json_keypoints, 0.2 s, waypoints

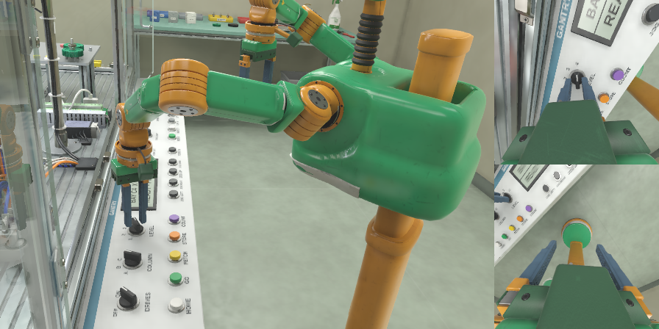R 277 30 1016, 0 0 -100, 0 -100 0, 80. L 354 320 798, 1 0 -100, -36 -93 0, 20. Camera -239 828 1314, 49 -75 -44, -81 -58 9
{"right": {"points": [277.8, 30.3, 1135.9, 277.5, 80.0, 1015.8, 277.4, -20.0, 1016.0]}, "left": {"points": [352.8, 319.8, 918.2, 346.3, 301.3, 798.2, 360.8, 338.4, 798.3]}}

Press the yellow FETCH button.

{"right": {"points": [277.1, 30.0, 1135.8, 276.9, 79.9, 1015.7, 276.9, -20.1, 1015.8]}, "left": {"points": [320.8, 322.7, 940.3, 316.4, 311.3, 820.3, 325.4, 334.7, 820.3]}}
